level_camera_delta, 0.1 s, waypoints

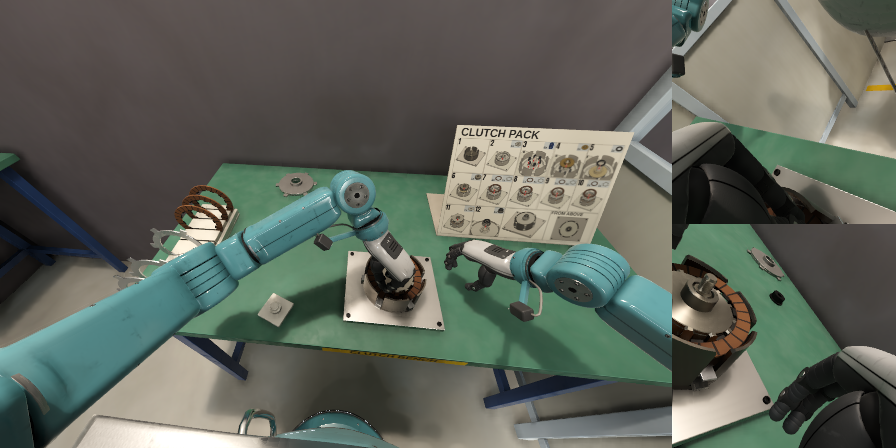R 283 479 283, -5 99 11, -43 -12 89, 40, tips 15 19 124, 23 74 125, 7 74 125. L 104 456 242, 0 100 0, -83 0 56, 0, tips 14 -41 124, 17 -50 125, 6 -45 63. Base. Camera 546, 0 74 68, 100 0 0

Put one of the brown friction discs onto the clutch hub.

R500501500499500500501t500499500i500501500m500500500 L500474500500500500500t501497499i501503499m500500502 B500500500
